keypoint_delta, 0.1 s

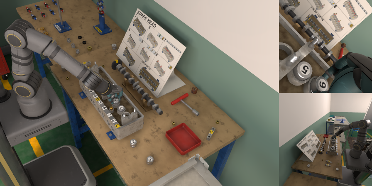R -91 988 916, 0 100 0, 84 0 55, 14, tips 12 21 104, 13 57 105, 5 38 53. Base. Camera 1101, 1 72 70, 100 -2 0

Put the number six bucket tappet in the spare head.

R500500500513499508488499492t500508498i501492498m500500500 B500500500
